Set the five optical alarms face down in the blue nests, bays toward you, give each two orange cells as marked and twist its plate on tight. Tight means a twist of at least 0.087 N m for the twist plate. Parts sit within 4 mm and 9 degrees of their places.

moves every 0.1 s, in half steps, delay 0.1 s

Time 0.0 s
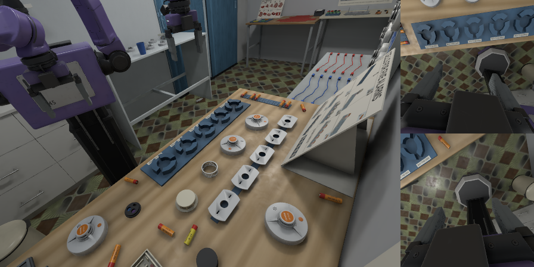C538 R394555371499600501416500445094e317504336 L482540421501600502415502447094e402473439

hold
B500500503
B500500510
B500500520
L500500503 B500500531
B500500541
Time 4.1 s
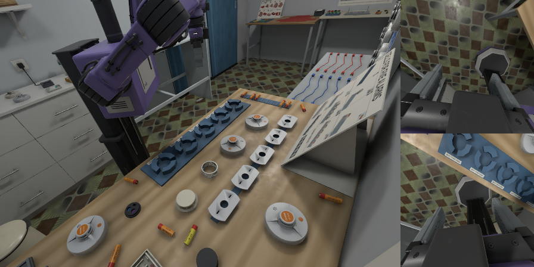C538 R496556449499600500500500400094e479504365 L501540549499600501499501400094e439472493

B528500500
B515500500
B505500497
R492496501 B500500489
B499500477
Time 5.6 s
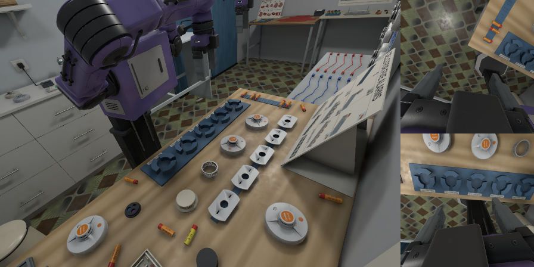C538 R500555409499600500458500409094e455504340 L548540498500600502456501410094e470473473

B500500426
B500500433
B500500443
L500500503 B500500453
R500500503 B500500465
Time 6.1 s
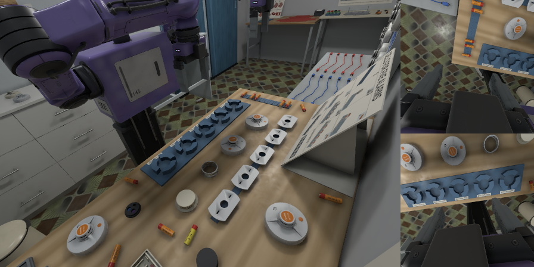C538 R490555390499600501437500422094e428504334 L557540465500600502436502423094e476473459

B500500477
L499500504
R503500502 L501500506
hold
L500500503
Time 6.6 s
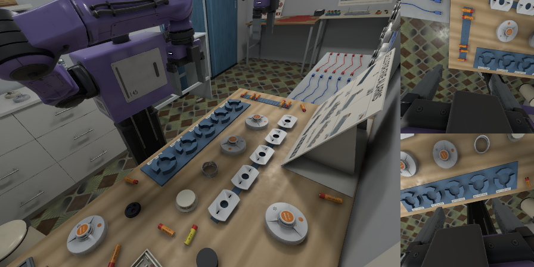C538 R487555386499600501433500426094e421504333 L558540457500600502432502427094e477473455

hold
hold
L498506493
L495514486500498500497
L492530471500496500500
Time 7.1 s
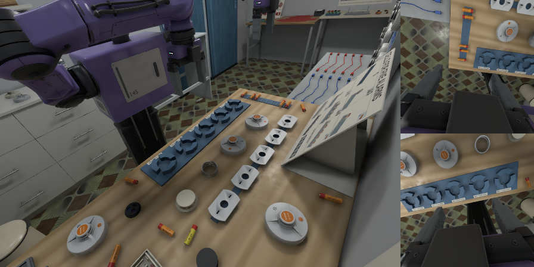C538 R487555386499600501433500426094e421504333 L558540457500600502432501427094e477472455

L487546455500492500495
L482564435500490500500
L475578420500488500496
L471586410500488500500
L467590402500486500496
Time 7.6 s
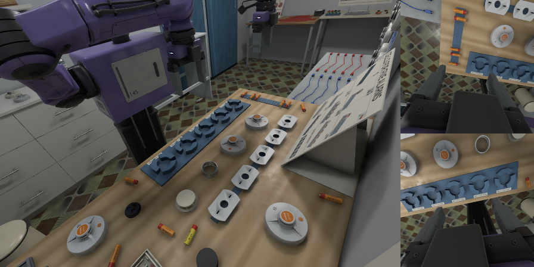C538 R487555386499600501433500426094e421504333 L555552446500600502437502423083e476474449

L467588399500486500500e501512473
L467588399500486500496e516504495
L467588402498486499500e530500508
L469590406498486499497e537504501
L471588410497486500500e543510493
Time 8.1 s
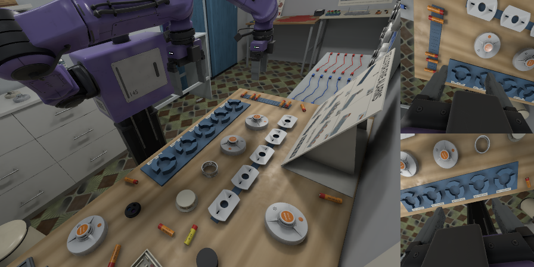C538 R487555386499600501433500426094e421504333 L549570425500600503445502417072e477477443

L473586416497488500500e543516480
L480586431497490500500e547520481
L489584449e550524478
L494576468498496499500e546524480
L501564483498498499503e536522480
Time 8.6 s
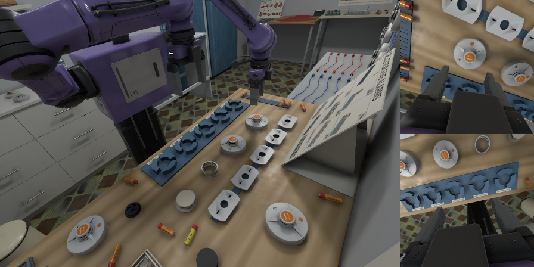C538 R487555386499600501433500426094e421504333 L545588410499600502451502413072e486480440

L502548494
L501532498498500499496
L500518500
hold
L499502502500500500500
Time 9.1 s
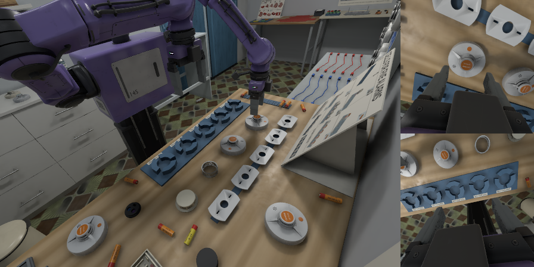C538 R487555386499600501433500426094e421504333 L545597409500600502452502412070e492484437

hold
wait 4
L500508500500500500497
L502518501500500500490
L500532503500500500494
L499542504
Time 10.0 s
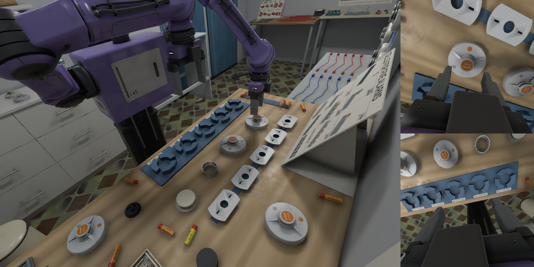C538 R487555386499600501433500426094e421504333 L545599409500600502452502412060e493485436

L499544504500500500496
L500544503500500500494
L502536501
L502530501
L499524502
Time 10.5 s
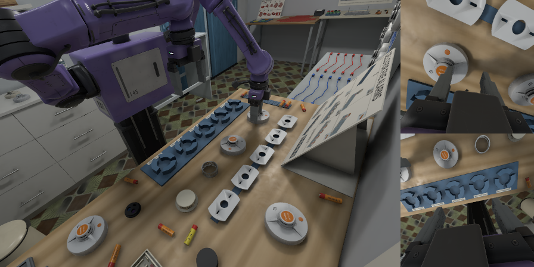C538 R487555387499600501433500426094e421504333 L545606410500600502452502412056e497488434

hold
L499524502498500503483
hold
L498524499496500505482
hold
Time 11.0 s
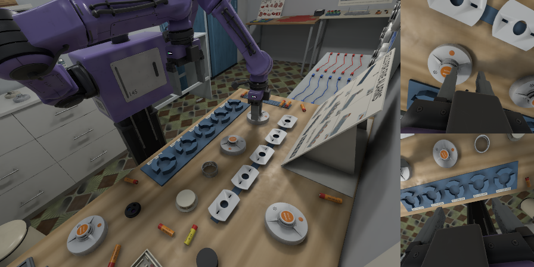C538 R486555387500600501433500426094e421504333 L545606410502600503452504412025e497488433

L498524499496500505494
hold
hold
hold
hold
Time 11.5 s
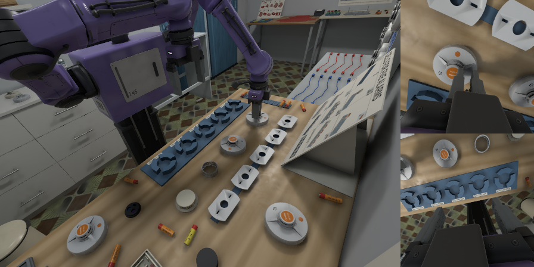C538 R486555387500600501433500426094e421504333 L545606410501600503452503412016e497488434

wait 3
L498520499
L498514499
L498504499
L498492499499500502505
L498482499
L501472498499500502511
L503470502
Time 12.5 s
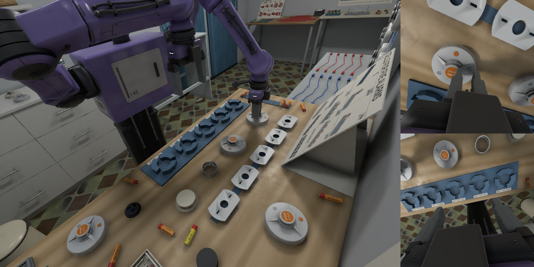C538 R487555386499600501433500426094e421504333 L545605410500600502452502412021e496487434

L505474506499500502518
L507484513
L508492519500500500515
L507500523
L506504528500500500505
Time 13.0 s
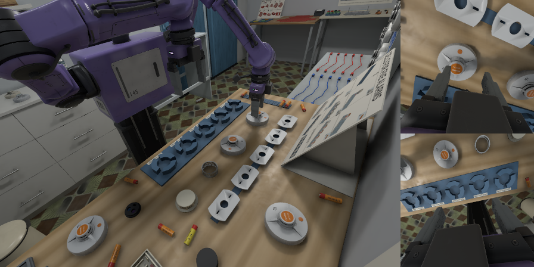C538 R487555386499600501433500426094e421504333 L546600411499600502452501412065e495485437

L503506525
L503506522
hold
hold
hold
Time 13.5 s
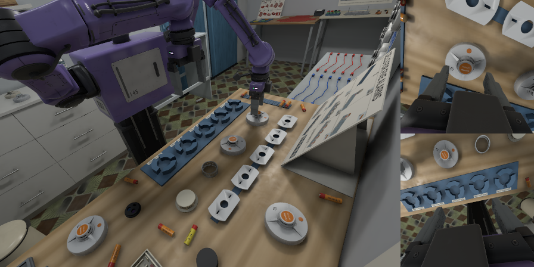C538 R487555387499600501433500426094e421504333 L547601416499600502452501412070e497484439

hold
L499506502501500498503
L500512503500502500491
L501520506500504500500
L501526506500506500495
L502532504500506500500
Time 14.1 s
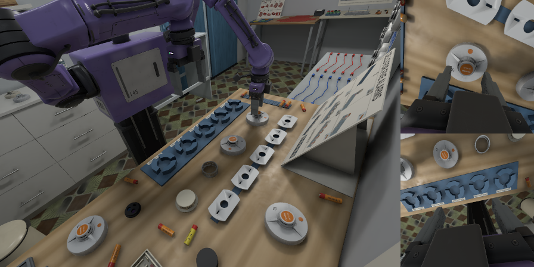C538 R487555386499600501433500426094e421504333 L547603417500600502451501413056e499485439

L502532501
L500526500
L500518500
hold
L500504500500500500503
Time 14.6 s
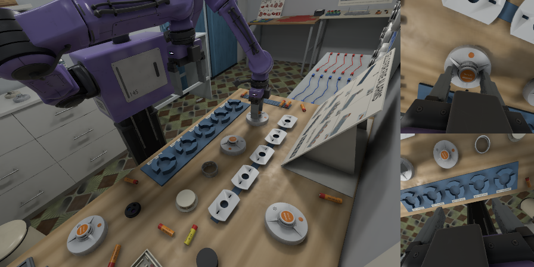C538 R487555386499600501433500426094e421504333 L547609417499600502449501414056e502488438

hold
L500500500500500500495
L500500500
hold
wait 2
L500500500500500500497
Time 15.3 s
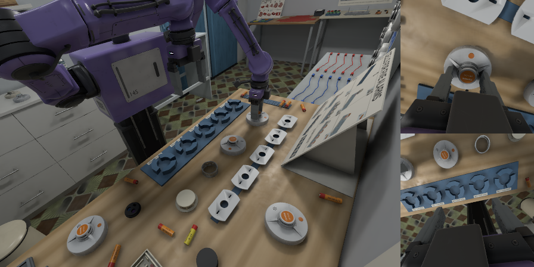C538 R487555386499600501433500426094e421504333 L547609417500600502449501414054e502488438

hold
L500500500500500500497
hold
L500500500500500500497
hold
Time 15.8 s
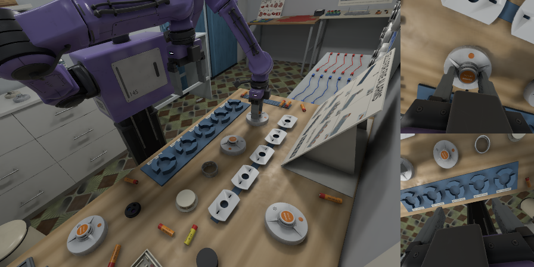C538 R487555386499600501433500426094e421504333 L547609417500600502449501414048e502488438

L500500500500500500497
hold
L498500499500500500497
hold
L500500500500500500497
L500500500500500500497
L500500500500500500497
L500500500498500499497
L500500500498500499497
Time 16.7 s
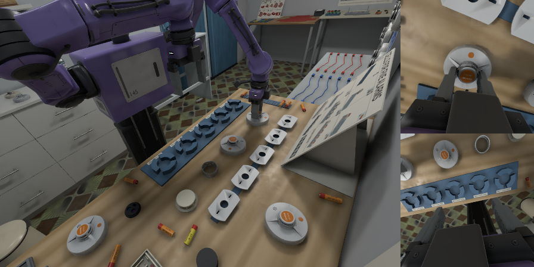C538 R487555386499600501433500426094e421504333 L547609417500600502449502414043e502488438

L500500500500500500497
L500500500500500500497
L500500500500500500497
L500498500500500500497
L500496500500500500497
L499490502500500500497
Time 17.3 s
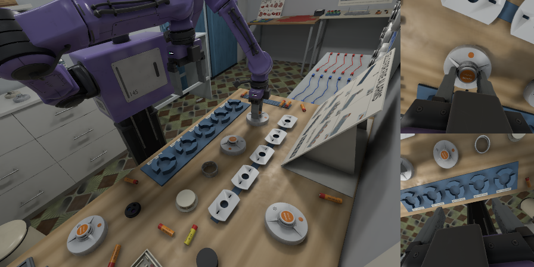C538 R487555386499600501433500426094e421504333 L547609417500600502449501414043e502488438

L499482502500500500497
L499478502500500500497
L499474502500500500497
L500474500500500500497
L500476500500500500497
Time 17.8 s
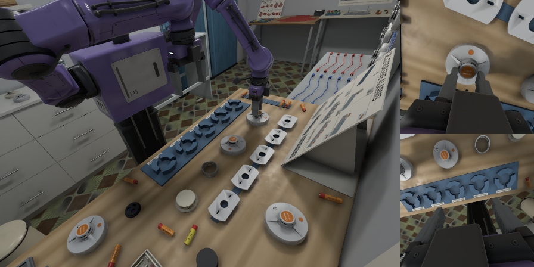C538 R487555386499600501433500426094e421504333 L547605417500600502449501414035e500486439

L501480498500500500497
L500488500500500500497
L501492498500500500497
L500496500500500500497
L500498500500500500497e495502494
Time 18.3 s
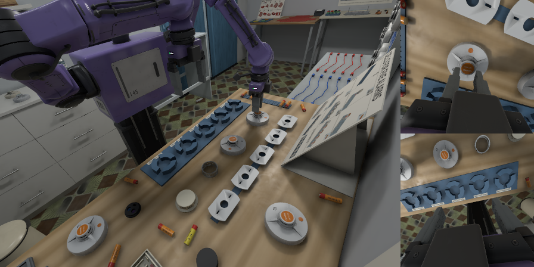C538 R487555386499600501433500426094e421504333 L547602417500600502449501414028e498484440

L500500500500500500497
L500500500500500500497
L500500500500500500497
L500500500500500500497
L500500500500500500497
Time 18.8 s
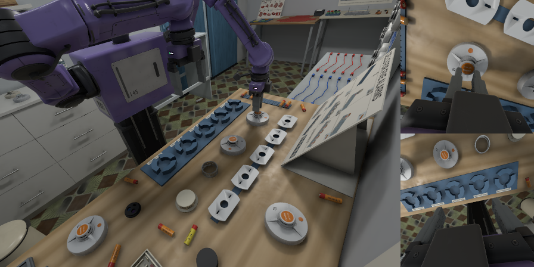C538 R487555386499600501433500426094e421504333 L548602417500600502449501414020e497484439

L500500500500500500497
L500500500500500500497
L500500500500500500497
L499500502500500500497
L499500502500500500497
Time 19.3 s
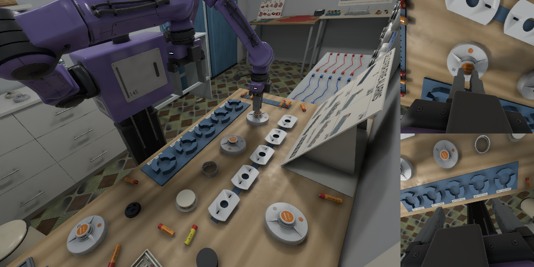C538 R487555386499600501433500426094e421504333 L548602417500600502449501414013e497484439

L499500502500500500497
L500500500500500500497
hold
L500500500500500500497
hold
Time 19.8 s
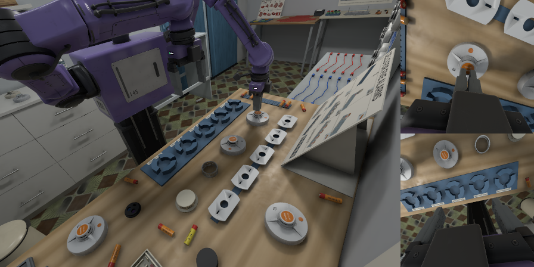C538 R487555386499600501433500426094e421504333 L547602417500600502449501414000e497484439

L500500500500500500509
hold
hold
hold
L500500500500500500522
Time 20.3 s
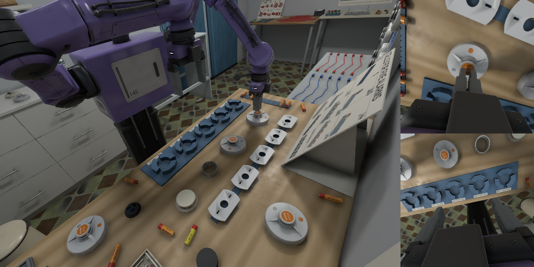C538 R487555386499600501433500426094e421504333 L548602417500600502449501414008e497484439

hold
hold
L500498500
L500498500500500500522
L499498502
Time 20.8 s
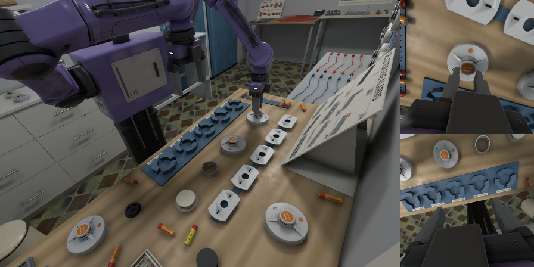C538 R487555386499600501433500426094e421504333 L548602417500600502449501414045e497484439

hold
hold
L498500499500500500509
L498504499
L498510499
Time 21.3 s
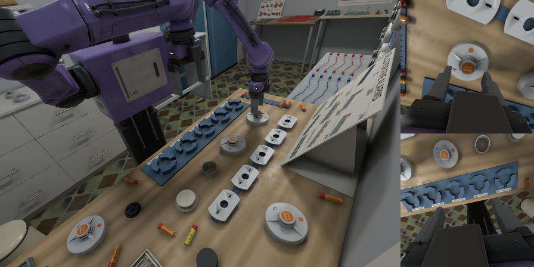C538 R487555386499600501433500426094e421504333 L547602417500600502449501414061e497484440

L500516500
L500520500500502500497
L499524502500500500507
L499528502500500500497
L499528502
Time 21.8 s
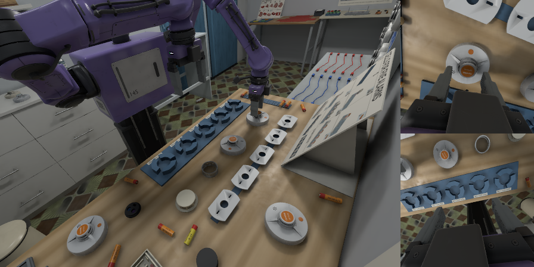C538 R487555386499600501433500426094e421504333 L547605417500600502448501414057e499486439

L500526500
L500520500
hold
L500506500
L500502500500500500503
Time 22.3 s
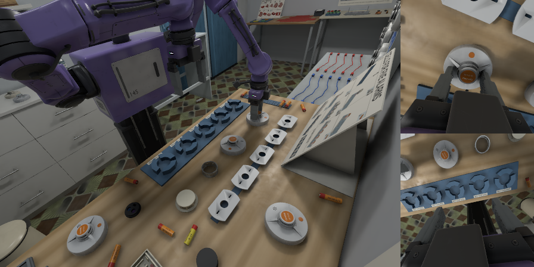C538 R487555386499600501433500426094e421504333 L547610417500600502449501414055e502488437

hold
L500500500500500500496
hold
hold
hold
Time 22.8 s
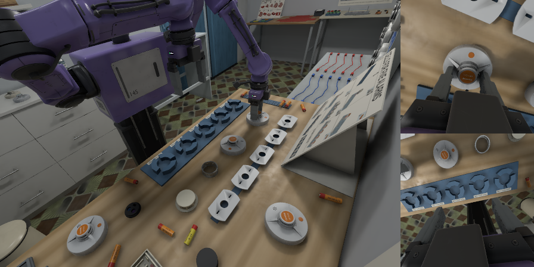C538 R487555386499600501433500426094e421504333 L547610417500600502449501414054e502488437

L500500500500500500483
hold
L500500500
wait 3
L500498500
L499496502
L499494502
L500490500
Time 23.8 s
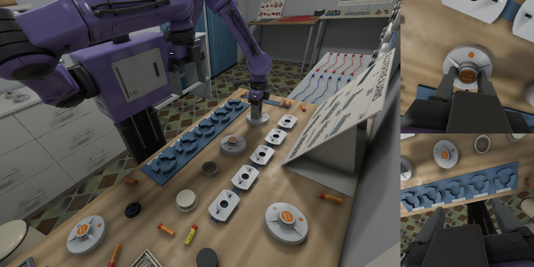C538 R487555386499600501433500426094e421504333 L547609417500600502449501414045e502488438

L500488500
L500488500
L500490500
hold
L500496500
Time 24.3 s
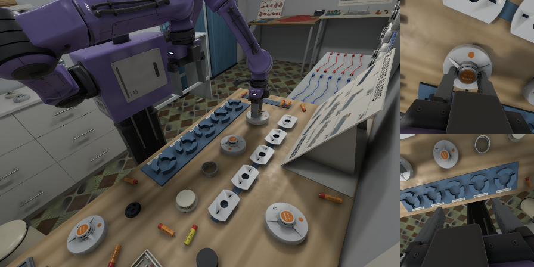C538 R487555386499600501433500426094e421504333 L547607417500600502449501414045e501487438

hold
L500498500
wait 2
R501500498
R506502495500502497500
R516506489500504493500
R530512480499506484500
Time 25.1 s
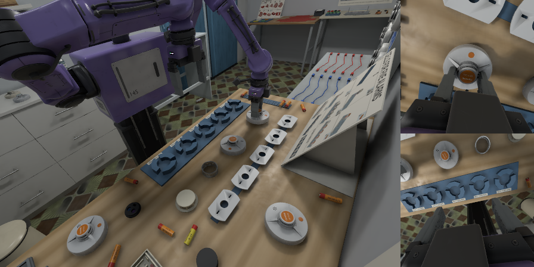C538 R488555386500600501433500426094e421504333 L547607417500600502449501414045e501487438

R545518471500508477500e491508488
R559522460500512470500e487508485
R572524449501514466500e483510482
R582526442503516460500e481516478
R590526436504518452500e478522476
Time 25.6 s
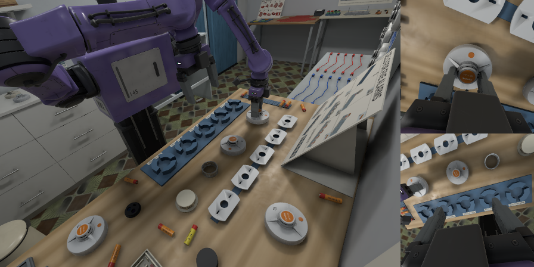C538 R499559379517598500429513431094e420506331 L547607417500600502449501414045e501487438

R595524429506518446500e474524472
R595522426508518443500e470528470
R593518425512516441500e469530468
R586516427516512439500e464532468
R577512433519508439500e462534468
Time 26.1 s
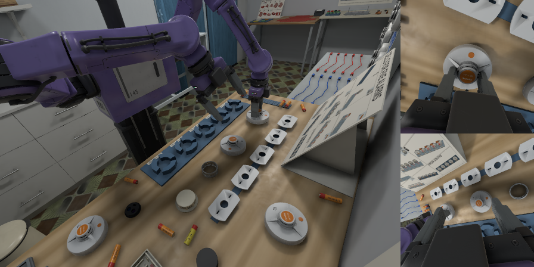C538 R518564365552585502431543442094e415511325 L547607417500600502449501414045e501487438

R562510439522504439500e459534468
R547510448525498441500e458536470
R529510459528492444500e455538470
R511512473532486449500e455538473
R492514484534482453500e454540475
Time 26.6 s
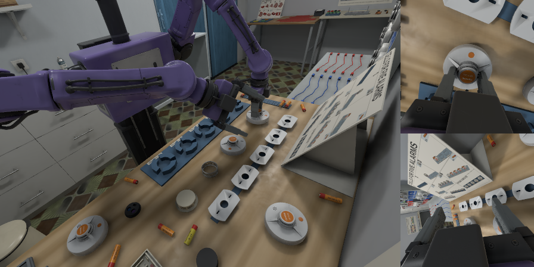C538 R530566354581556514455576453094e407518319 L547607417500600502449501414045e501487438

R474516498535476458500
R455520509535470464500e453538479
R441522518536466470500e455534483
R429524524535464477500e457530487
R420526529535462481500e460530490
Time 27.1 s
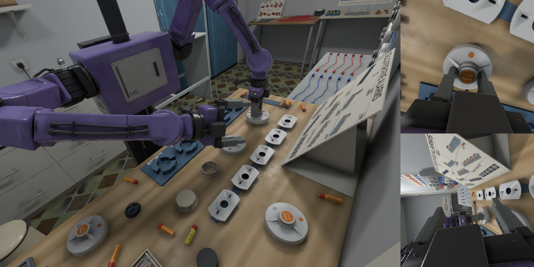C538 R523569354588526540486594469094e398525314 L547607417500600502449501414045e501487438

R412526533531462486500
R409526533529462489500
R410526532526464492500
R417524529524468495500
R425520525520472497500
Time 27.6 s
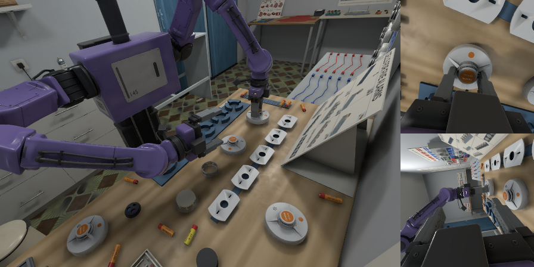C538 R504575360575508565500599488094e390531312 L547607417500600502449501414045e500487438

R436516521516476499500
R449512517511480499500
R463508512507486500500
hold
R492502504503496500500
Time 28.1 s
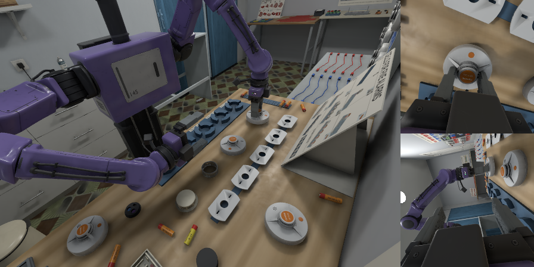C538 R492578364565501576501600498094e385533312 L547607417500600502449501414045e500487438

hold
hold
hold
L500496500
L500492500
L500484497
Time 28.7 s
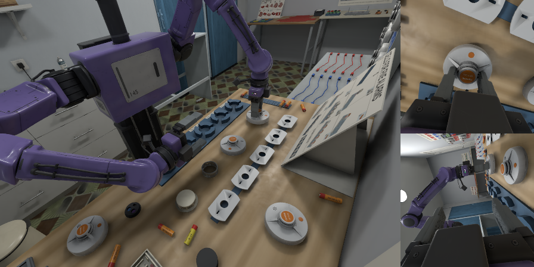C538 R492578364564500577502600499094e386534312 L547607417500600502449501414045e500487438

L498476496
L496468495
L495460494499500502500
L490458490495502504500
L485458486490502507500
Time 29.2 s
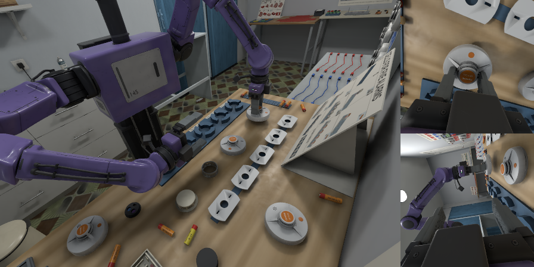C538 R492578364564500577502600499094e386534312 L547602417500600502449501414045e497484439

L477464480486502512500
R500500500 L471470475481502515500
L465478470477502517500
L460484467471502521500
L457484464469502524500
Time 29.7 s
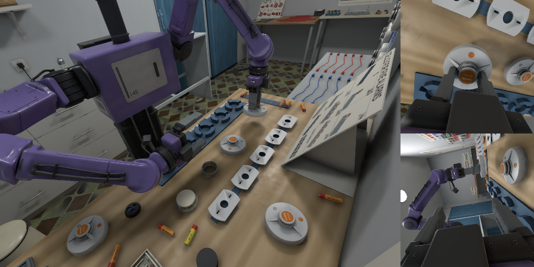C538 R492578364564500577502600499094e386534312 L542594412491599489448486416045e499480450

L457484464468504526500
L456484461468504526500
L458486463467504523500e543510559
L455488463467502523500
L454488465467502523500
